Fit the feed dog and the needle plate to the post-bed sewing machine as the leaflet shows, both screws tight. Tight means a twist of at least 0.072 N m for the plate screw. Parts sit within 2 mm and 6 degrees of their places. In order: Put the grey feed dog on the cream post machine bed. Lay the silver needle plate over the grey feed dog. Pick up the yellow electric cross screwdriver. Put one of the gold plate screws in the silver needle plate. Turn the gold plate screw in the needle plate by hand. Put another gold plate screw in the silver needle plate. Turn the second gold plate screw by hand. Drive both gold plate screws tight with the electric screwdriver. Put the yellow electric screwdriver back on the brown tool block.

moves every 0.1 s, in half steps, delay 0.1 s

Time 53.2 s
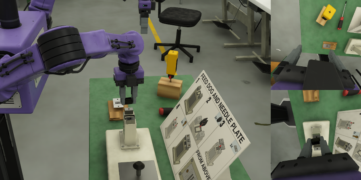C531 R498658477500600501598500520029e459576406 L513626579499600500502500400094e434549560

R506506472500514500500
R503504486
hold
hold
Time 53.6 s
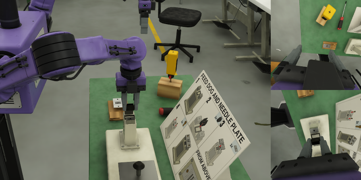C531 R499659472500600502599500512029e458577403 L513626579499600500502500400094e434549560

hold
R500502500
R500506500
R500512500
R500518500
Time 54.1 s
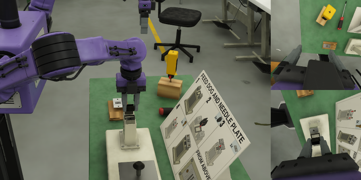C531 R499660472500600501599500511029e458577403 L513626579499600500502500400094e434549560

R500522500
R498524500
R498524500
R498520500
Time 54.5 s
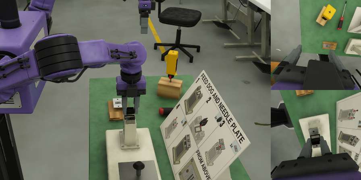C531 R499663472500600501599500512029e459579404 L513626579499600500502500400094e434549560

R500516500
R500510500
R500506500
hold
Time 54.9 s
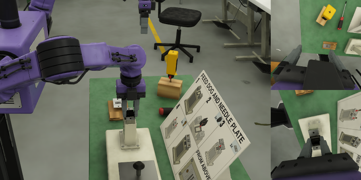C531 R499666472500600501599500512029e460580404 L513626579499600500502500400094e434549560

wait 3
R498500502
R498502504
R498504504
R498506502
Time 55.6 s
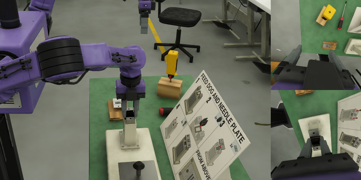C531 R499666472500600501599500512029e460580404 L513626579499600500502500400094e434549560

R498506500
R498506500
R498506500e500496508
hold
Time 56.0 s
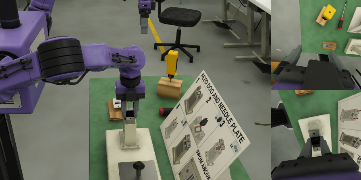C531 R498667472500600501599499511029e460580404 L513626579499600500502500400094e434549560

R500500500e500500500
R500498502
hold
hold
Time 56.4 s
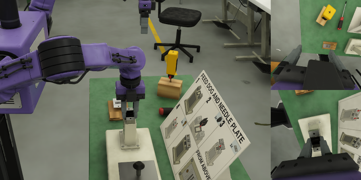C531 R499667472500600501599500512029e460580404 L513626579499600500502500400094e434549560

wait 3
R498502502500500500500
R498506502
R498510502
R498512502
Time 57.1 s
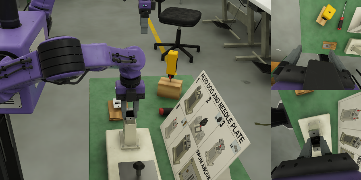C531 R498667472500600501599500512029e460580404 L513626579499600500502500400094e434549560

R498512502
R498512502
R498510502
hold
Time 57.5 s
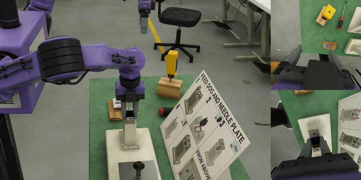C531 R498668472501600501599499512029e460580404 L513626579499600500502500400094e434549560

R498508502
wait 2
R502500500500500500515
R502500500500500500504
R502500500500500500509
hold
